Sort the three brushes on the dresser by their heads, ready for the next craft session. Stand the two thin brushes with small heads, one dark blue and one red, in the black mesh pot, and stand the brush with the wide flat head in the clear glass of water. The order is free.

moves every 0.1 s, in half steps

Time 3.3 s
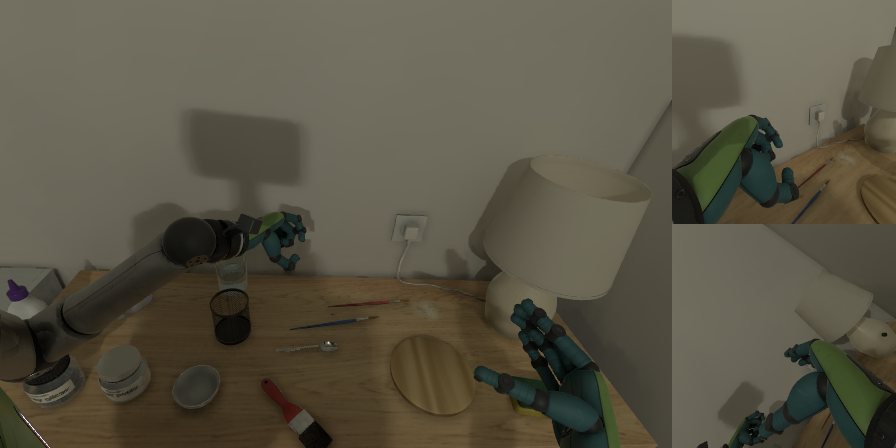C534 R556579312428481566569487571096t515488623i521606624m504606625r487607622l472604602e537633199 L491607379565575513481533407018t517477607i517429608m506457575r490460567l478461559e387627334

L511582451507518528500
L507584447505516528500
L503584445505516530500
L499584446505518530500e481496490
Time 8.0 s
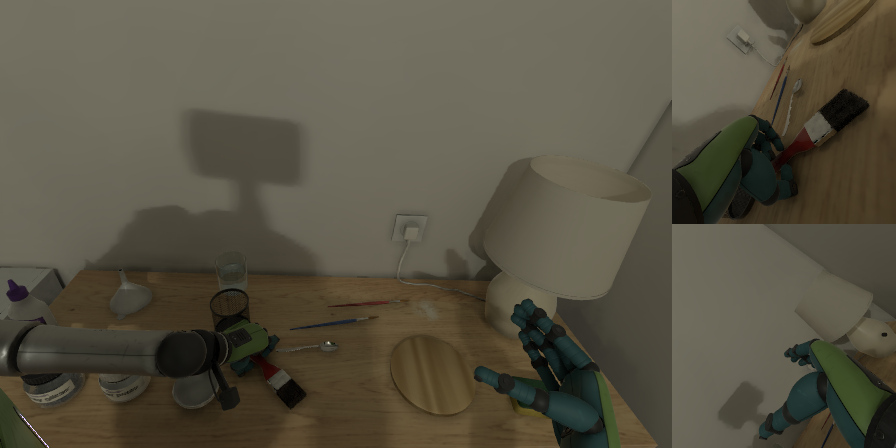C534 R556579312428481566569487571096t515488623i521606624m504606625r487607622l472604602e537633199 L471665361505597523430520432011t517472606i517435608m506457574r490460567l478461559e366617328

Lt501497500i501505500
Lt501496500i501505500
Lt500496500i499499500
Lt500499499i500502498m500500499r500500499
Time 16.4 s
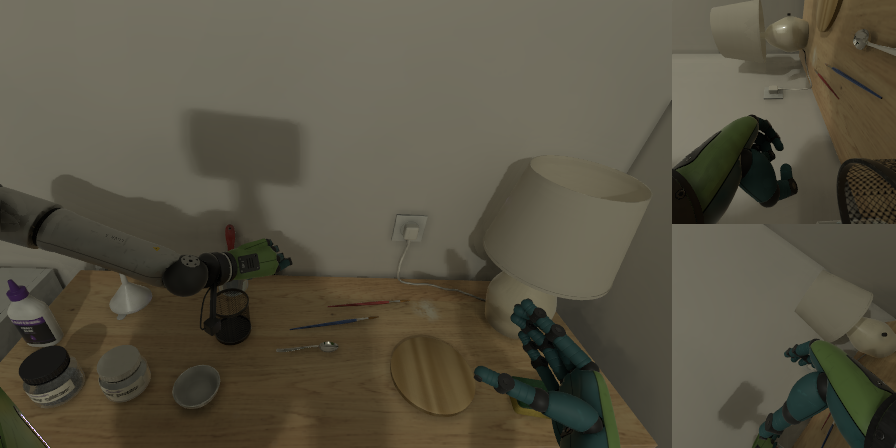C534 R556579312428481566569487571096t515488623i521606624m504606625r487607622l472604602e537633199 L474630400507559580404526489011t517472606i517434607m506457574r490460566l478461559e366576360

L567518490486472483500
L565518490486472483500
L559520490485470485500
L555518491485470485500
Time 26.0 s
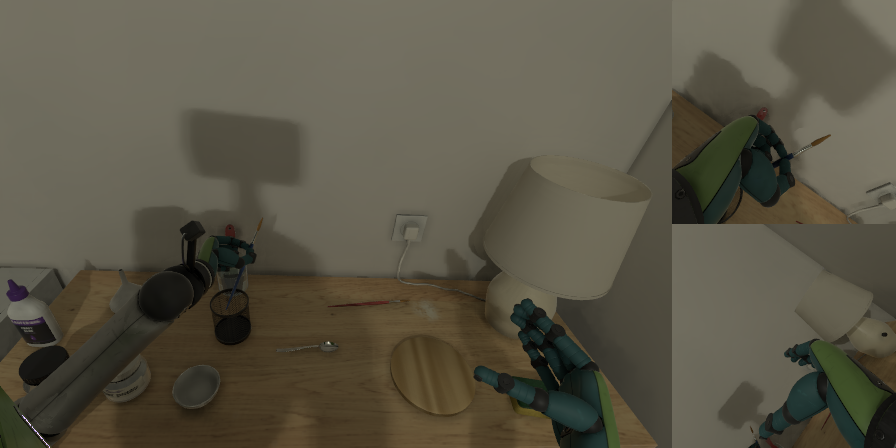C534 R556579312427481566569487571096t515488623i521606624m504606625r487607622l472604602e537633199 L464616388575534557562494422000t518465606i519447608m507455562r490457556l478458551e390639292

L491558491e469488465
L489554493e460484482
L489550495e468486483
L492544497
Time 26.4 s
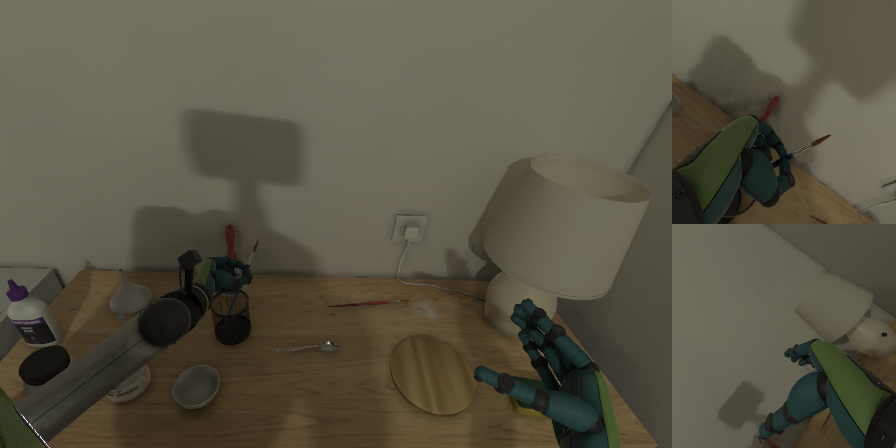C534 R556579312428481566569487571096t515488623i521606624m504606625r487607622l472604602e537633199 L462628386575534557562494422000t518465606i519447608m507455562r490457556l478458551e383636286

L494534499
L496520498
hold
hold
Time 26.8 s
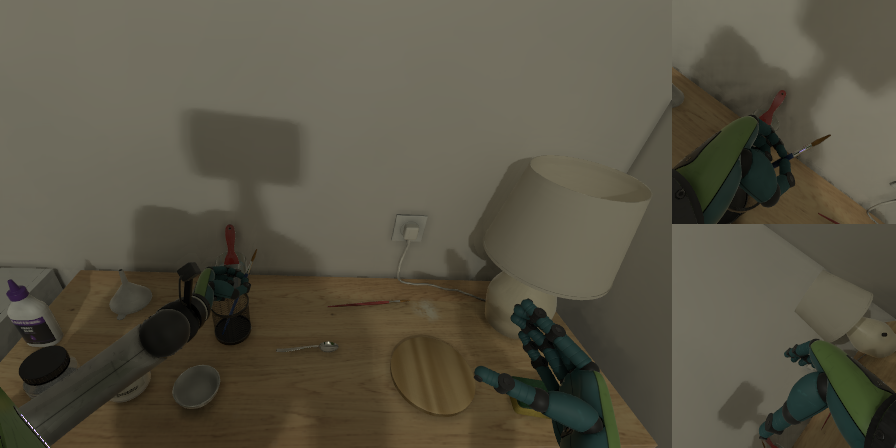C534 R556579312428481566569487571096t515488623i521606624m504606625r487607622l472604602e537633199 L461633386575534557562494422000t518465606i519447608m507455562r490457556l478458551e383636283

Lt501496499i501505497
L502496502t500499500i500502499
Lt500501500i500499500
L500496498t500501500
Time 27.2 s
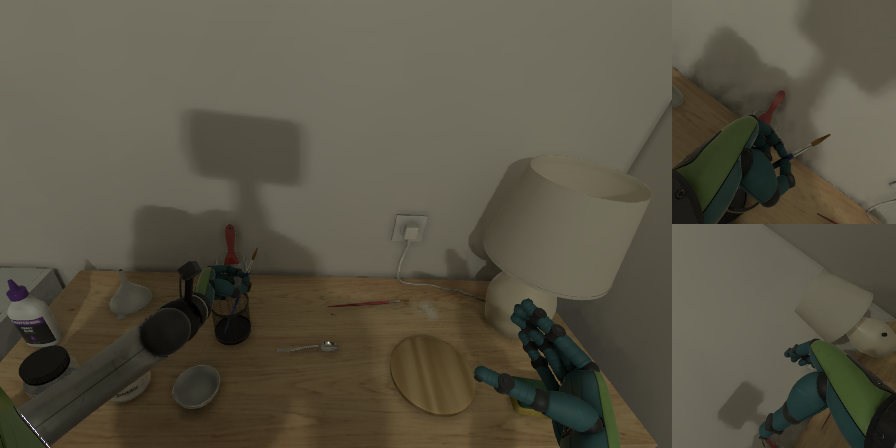C534 R556579312428481566569487571096t515488623i521606624m504606625r487607622l472604602e537633199 L461632386575534557562494422000t518465607i519446609m507455562r490457556l478458551e383636284

L493492495t500502500i500498500
L487488489t500503500i500497500
L474480480t500506500i499492499m500501503r500501502l500501501
L465474473t499509500i498488499m500501506r500500504l501503503e460478480
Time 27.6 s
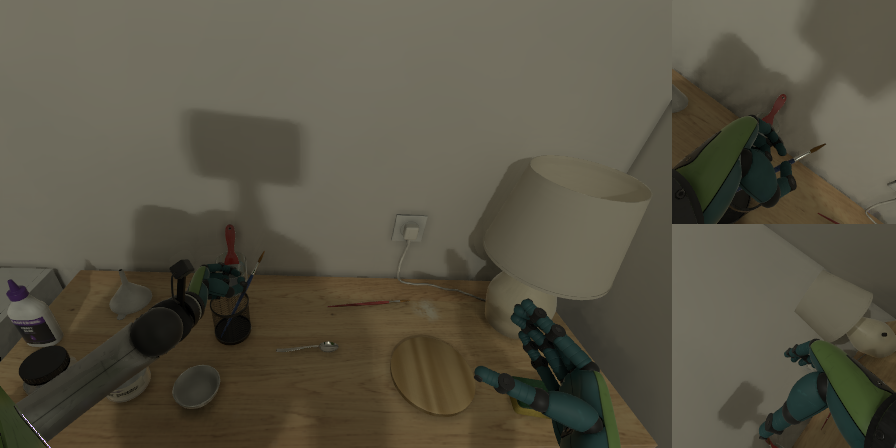C534 R556579312428481566569487571096t515488623i521606624m504606625r487607622l472604602e537633199 L458629383575534557562494422005t518469606i519442608m507455563r490457557l478459551e380635281

L461476472t499506500r500501504l501502505
L465482473t499502500m500500506
L478488484t500499500m500500506r500503504l500500502
Lm500501505r500502504l500500502
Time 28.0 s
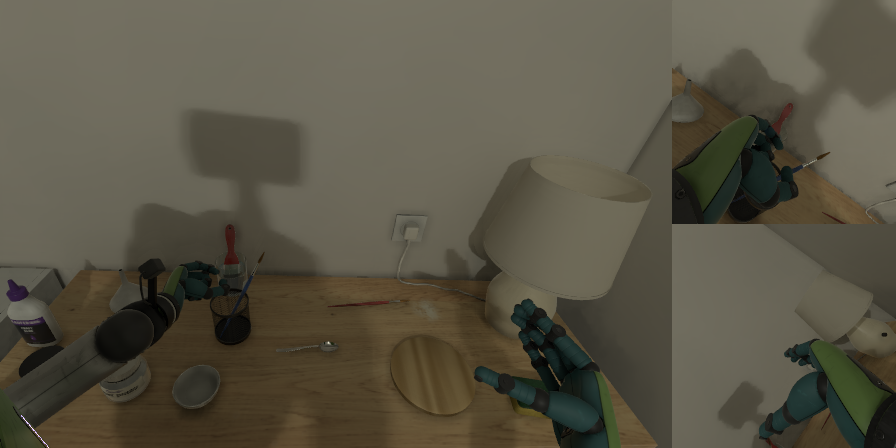C534 R556579312428481566569487571096t515488623i521606624m504606625r487607622l472604602e537633199 L451625378575534557562494422015t517474606i517433608m507456571r490459561l479461556e373630276

Lr500501505
Lr500500502l500500502
L504500498r500500502l500500502
L517506492499504508500m500500501
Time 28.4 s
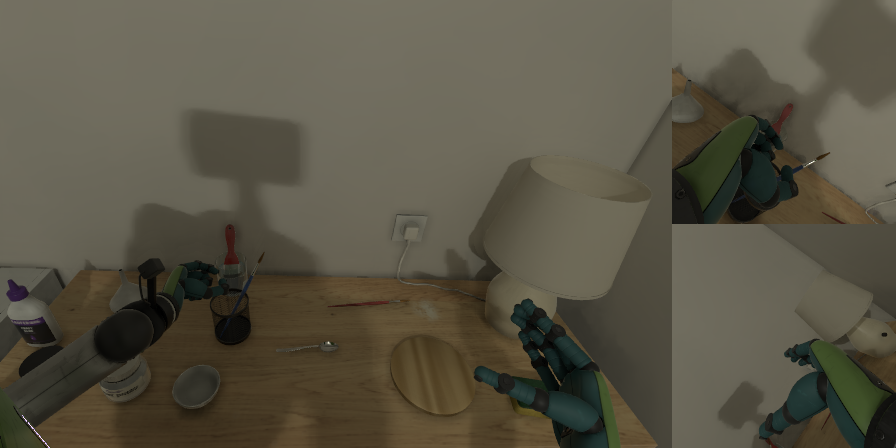C534 R556579312428481566569487571096t515488623i521606624m504606625r487607622l472604602e537633199 L452625378575534557562494422014t517474606i517433608m507457574r490460565l478461558e373630276

L535510485496508516500l501500502e507510528
L554516477492510525500e518518542
L566520474491512531500
L570520475491512535500
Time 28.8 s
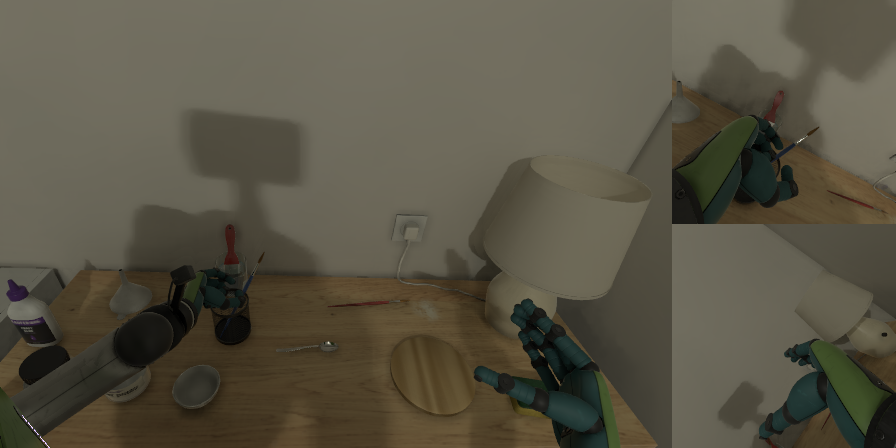C534 R556579312428481566569487571096t515488623i521606624m504606625r487607622l472604602e537633199 L462629373571549550557501418014t517474606i517433608m507457574r490460566l479461560e377634284

L572522479491514535500
L577524485489514533500e570530560
L582526494489514533500
L591528505491514535500
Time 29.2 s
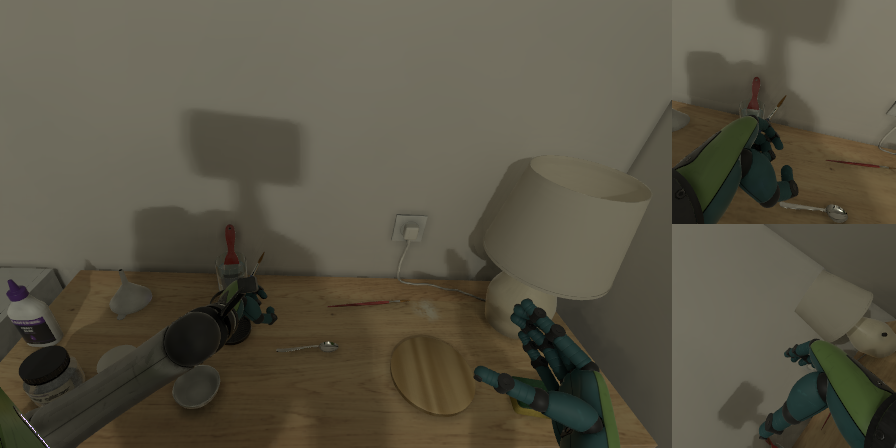C534 R556579312428481566569487571096t515488623i521606624m504606625r487607622l472604602e537633199 L478634369560570539547509412014t517474606i517433608m507457574r490460566l479461560e393640296

L596530515491514533500e596512583
L597534529491512531500e590498598
L592534542491510531500e592490582
L592532544492510527500e590482580
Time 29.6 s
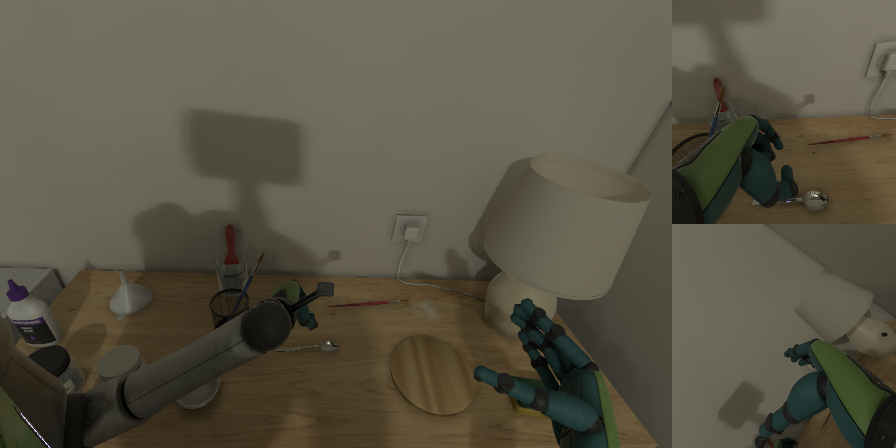C534 R556579312428481566569487571096t515488623i521606624m504606625r487607622l472604602e537633199 L499642375543585530536514408014t517474606i517433608m507457574r490460566l479461560e415641314

L591530548492510523500e580472581
L586528558494510521500e576462581
L584528562494508519500e575456573
L582530565494508517500e577448569
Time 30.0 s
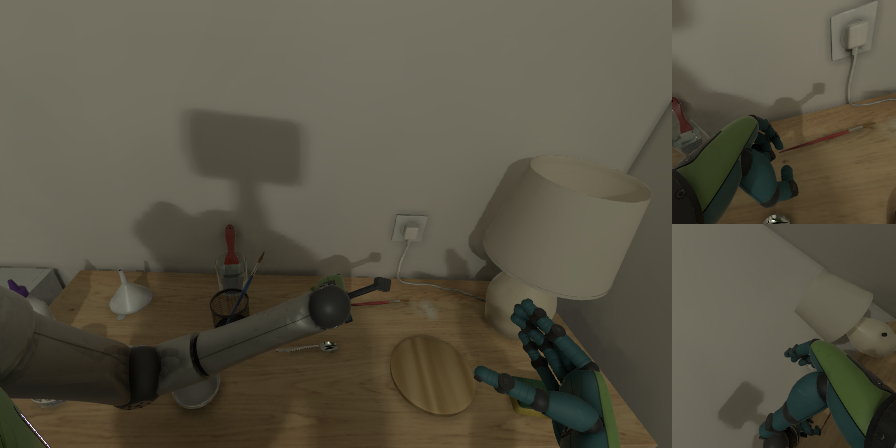C534 R556579312428481566569487571096t515488623i521606624m504606625r487607622l472604602e537633199 L516648385531592524528515405014t517474606i517433608m507457574r490460566l479461560e433633331

L583530567496508516500e580442561
L583530567496506516500e590440542
L580530563495506515500e599438525
L571526552495506513500
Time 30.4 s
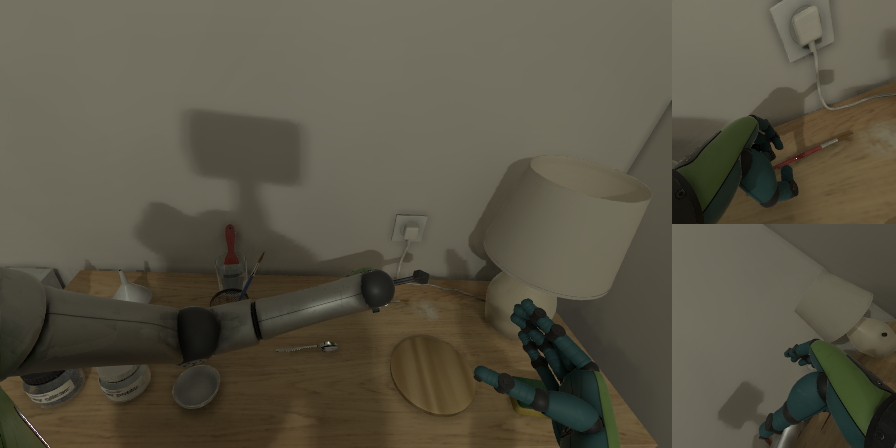C534 R556579312428481566569487571096t515488623i521606624m504606625r487607622l472604602e537633199 L536655402518597518521514403014t517474606i517433608m507457574r490460566l479461560e453619341

L554518537497504508500
L532510519498502504500
hold
L500502500
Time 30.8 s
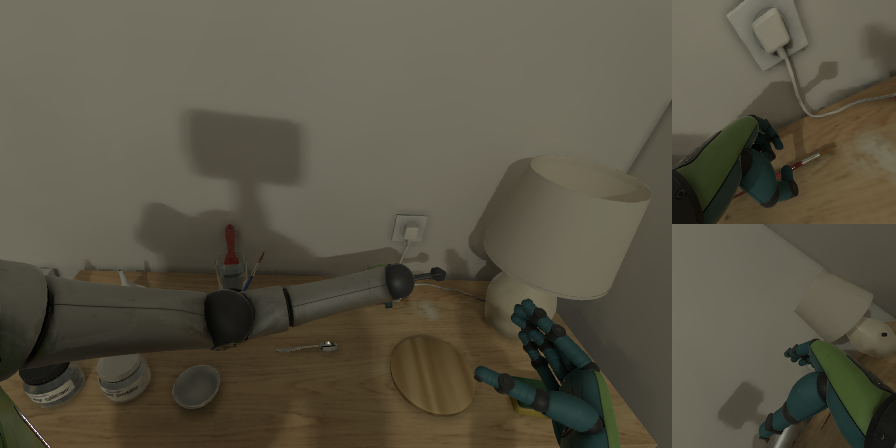C534 R556579312428481566569487571096t515488623i521606624m504606625r487607622l472604602e537633199 L543657407513598516518514403014t517474606i517433608m507457574r490460566l479461560e464611341

hold
L500504500
L502512498
L502524496
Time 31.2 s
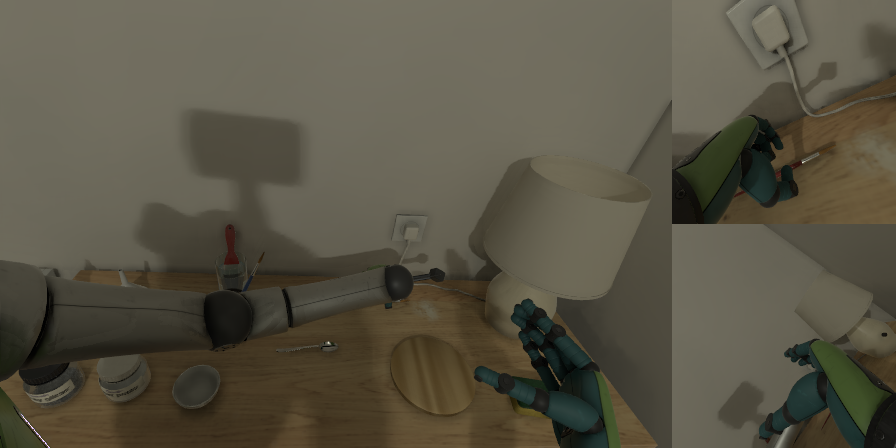C534 R556579312428481566569487571096t515488623i521606624m504606625r487607622l472604602e537633199 L543659407514598516518514403014t517474606i517433608m507457574r490460566l479461560e464611341

L504530496
L502532498
L500524500
L498518500
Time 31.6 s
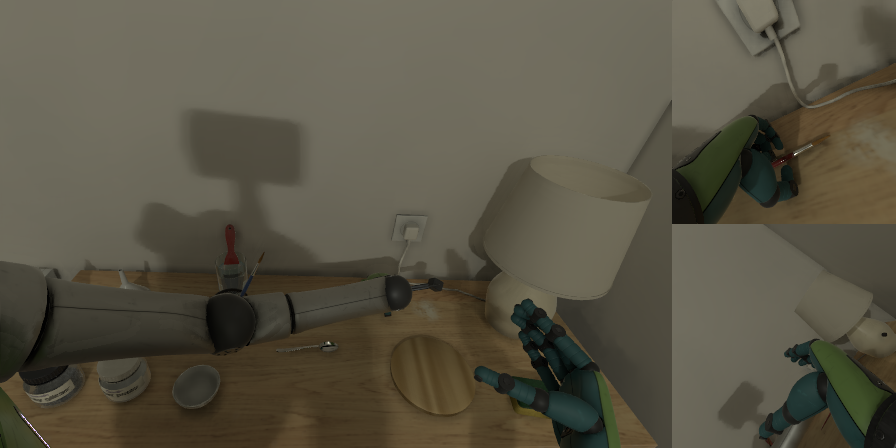C534 R556579312428481566569487571096t515488623i521606624m504606625r487607622l472604602e537633199 L543665406514598516518514403014t517474606i517433608m507457574r490460566l479461560e465612339

L500510500
hold
hold
hold
Lt501496501i501505500
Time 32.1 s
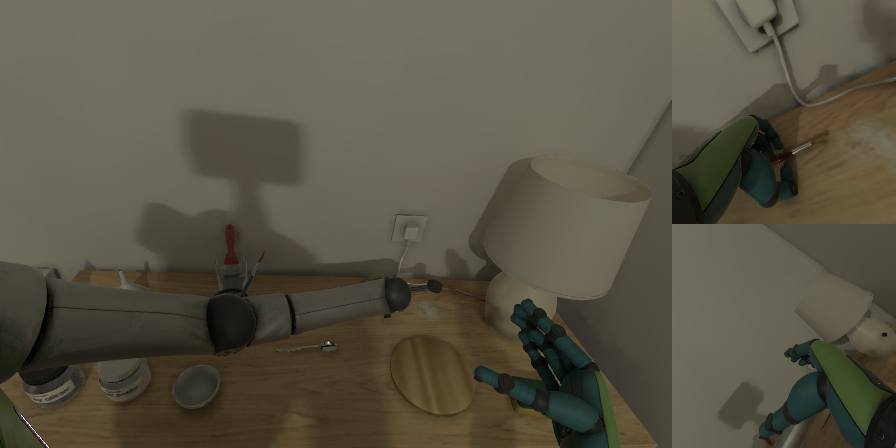C534 R556579312428481566569487571096t515488623i521606624m504606625r487607622l472604602e537633199 L543666406514598516518514403013t517473606i517433608m507457574r490460566l479461560e465612339

hold
Li501505500
L498504500t500498500i500505500
Lt500498500i500505500
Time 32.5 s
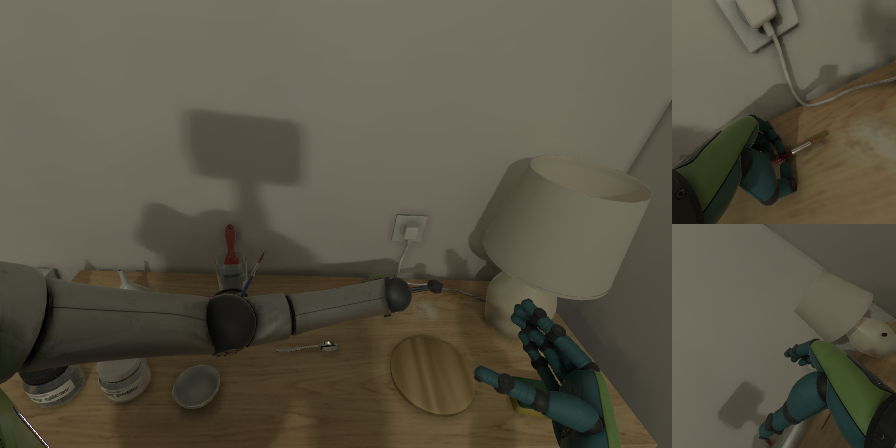C534 R556579312428481566569487571096t515488623i521606624m504606625r487607622l472604602e537633199 L544666406514598516518514403005t517469606i518439608m507457574r490460566l479461560e465612339

Lt500498500i500505500
Lt500497501i501505500
Lt500497501i501505500
Lt500497501i501505500
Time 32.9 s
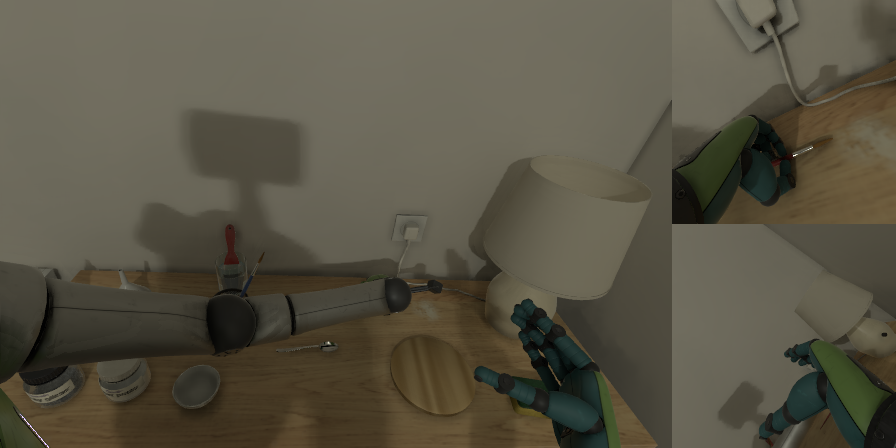C534 R556579312428481566569487571096t515488623i521606624m504606625r487607622l472604602e537633199 L543666406514598516518514403000t518465606i519445608m507457574r490460566l479461560e465612339

Lt500497500i500504500
Lt500500499i500501499
Lt500498498i500503497m500500498r500500498l500500498
L498500500m500500497r500500497
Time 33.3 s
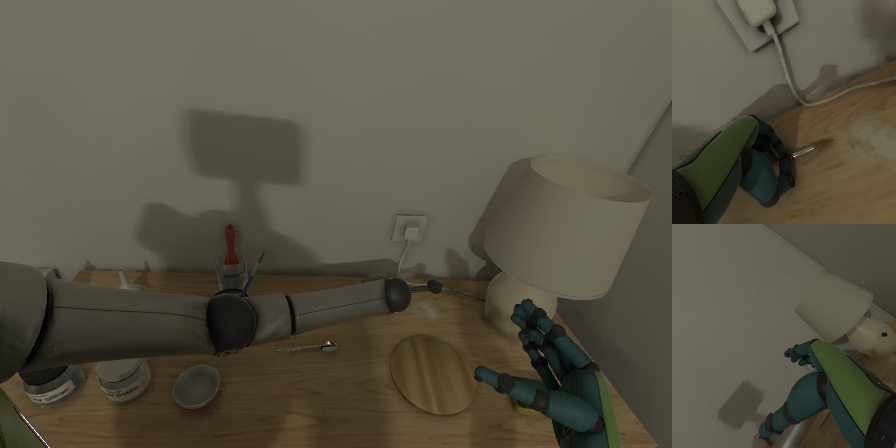C534 R556579312428481566569487571096t515488623i521606624m504606625r487607622l472604602e537633199 L543666406514598516518514403000t518465606i519446608m507457573r490460565l479461559e465612339

L500492500t500496499i501504498m500500497l500500497
L500476500i501505498m500500497r500500497
L500456500t500495498i501506497m500500497r500500497l501500497
L493438495502504498500t500494498i501507497m500500497r500500497
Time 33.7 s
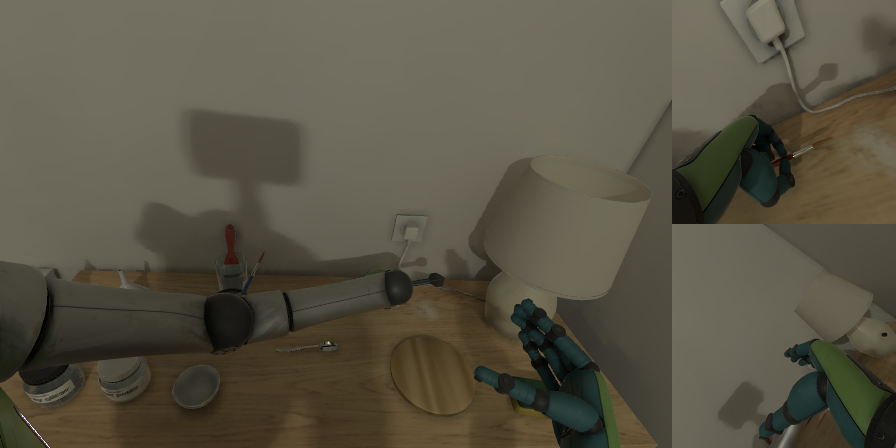C534 R556579312428481566569487571096t515488623i521606624m504606625r487607622l472604602e537633199 L543659406514598516518514403000t518465606i519447608m507457570r490460562l479461556e464612340

L486422483504512496500
L475418470503520492500i502507496m500500497r500500497l500499498e429532519
L468420455505526487500e413536518
L460422441507532485500t501494497i501507495m500500497r500499497l500499498
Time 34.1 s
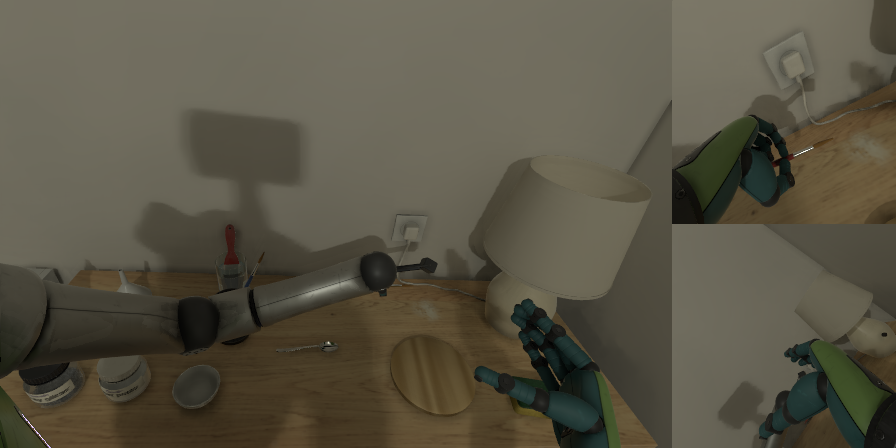C534 R556579312427481566569487571096t515488623i521606624m504606625r487607622l472604602e537633199 L537641398524596517503517402000t518464606i521447609m507456566r491460559l479460553e450619344

L458426438506534483500
L467442453505528487500m500499497l500499498
L486474477r499499499
hold
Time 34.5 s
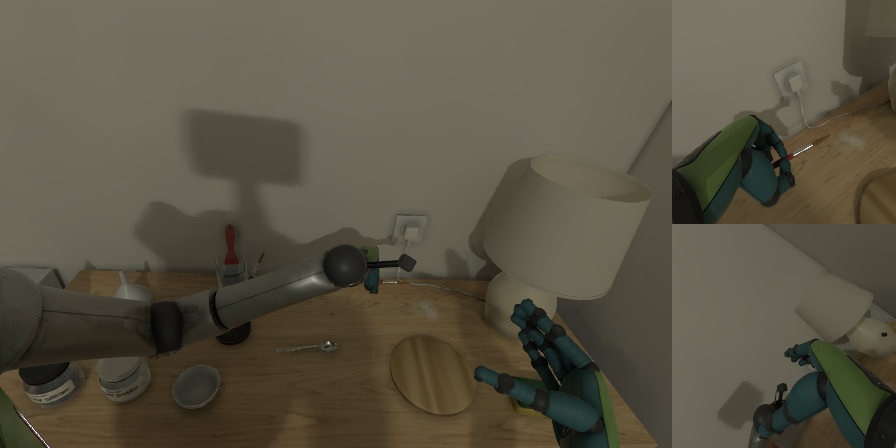C534 R556579312428481566569487571096t515488623i521606624m504606625r487607622l472604602e537633199 L532632390533593516489520403000t518465606i519447608m507456563r490459557l479459551e436623345

hold
Lr500498499l500499500
L488492505500502496500
L465478513501504488500
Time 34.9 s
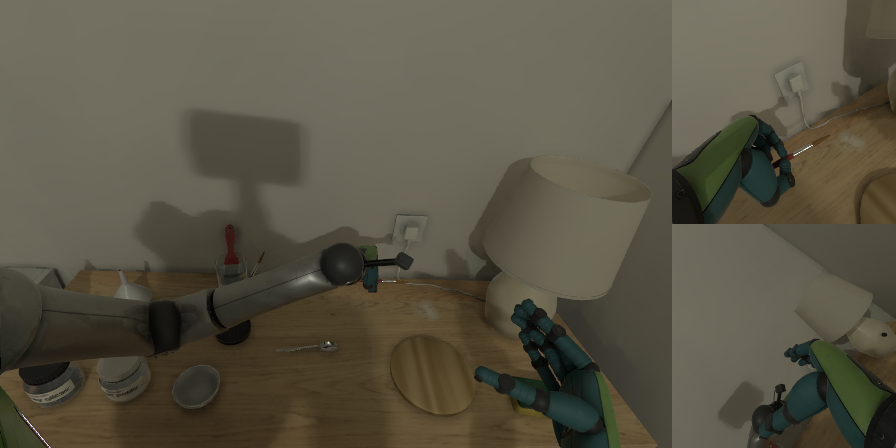C534 R556579312428481566569487571096t515488623i521606624m504606625r487607622l472604602e537633199 L530630391536592515489520403000t518465606i519447608m507456563r490457556l478458551e435623345

L438466520500506482500
L422458523500508476500e401500513
L414452528499508472500e389494513
L411450533499508472500e386490505
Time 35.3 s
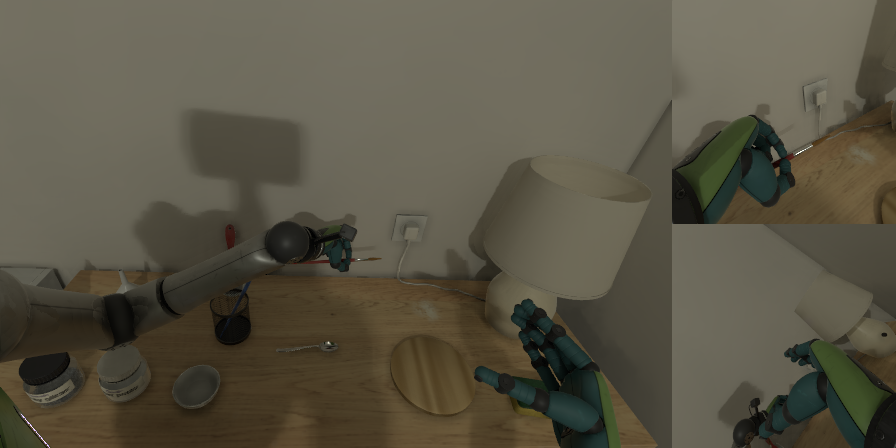C534 R556579312428481566569487571096t515488623i521606624m504606625r487607622l472604602e537633199 L516622396551585513488522403000t518465606i519447608m507456563r490457556l478458551e415624347

L408450529499506472500e387486497
L404450525499504468500e382482487
L407452517497502466500t500495498i501506496
L411454510495500464500t500497498i501504497
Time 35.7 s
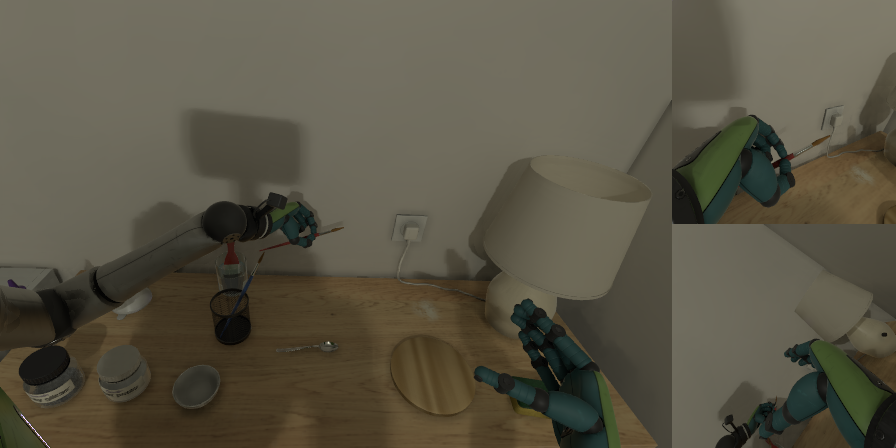C534 R556579312428481566569487571096t515488623i521606624m504606625r487607622l472604602e537633199 L494610402572569510491524403000t518465606i519447608m507456563r490457556l478458551e390620345

L416464504493496465500t500496498r500500501l500501500
L419474498491492465500m500500501
L431482490489490467500l501501501
L440488486487488469500t500495498i501505497
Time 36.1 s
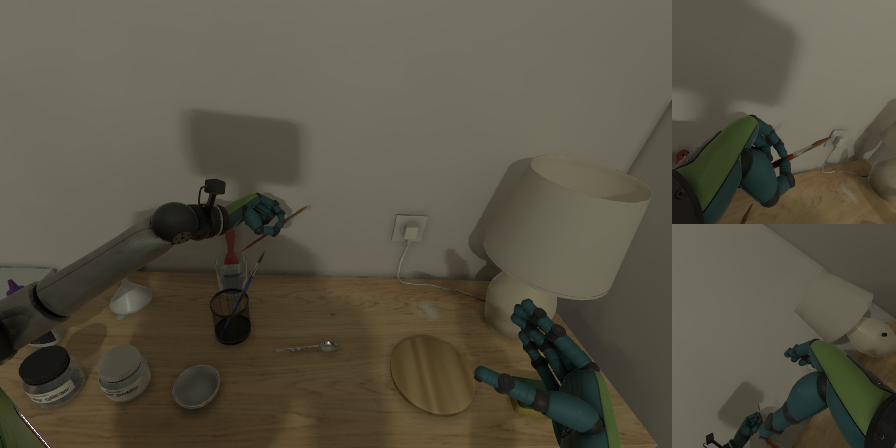C534 R556579312428481566569487571096t515488623i521606624m504606625r487607622l472604602e537633199 L478604401587549510502517402000t518465606i519447608m507456564r490457557l478459552e374620332

L450494481485486469500i501506496r500500499
L455498474483484469500t500494498m500499499l500499499
L461502470483484473500t500494497
L465504467483482473500t500495498
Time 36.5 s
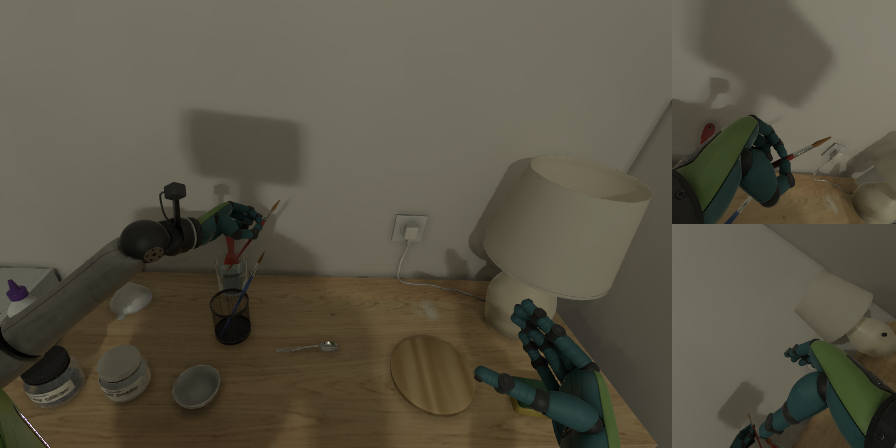C534 R556579312428481566569487571096t515488623i521606624m504606625r487607622l472604602e537633199 L468603395594530516516503401000t518465606i519447608m507455563r490457556l478458551e372628314

L471504471484484475500t500497499i501504498
L475502474486488479500m500501501r500500501l500501501
L484502483491492487500m500501502r500501502l501501502
L493500493m500501503
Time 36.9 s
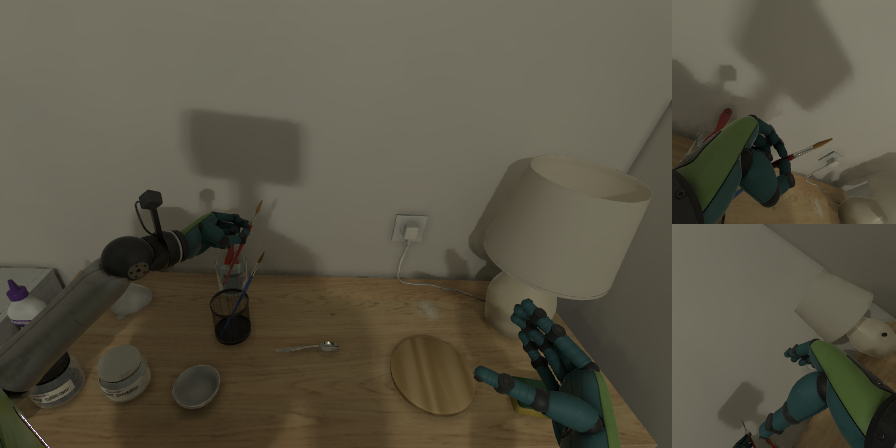C534 R556579312428481566569487571096t515488623i521606624m504606625r487607622l472604602e537633199 L464603390596519522524491403000t518465606i519447609m507456564r490458558l478459552e376633300

Lr500501502l501500502
hold
hold
L506518499498496498500e515510485
L510536499496492496500e531518469
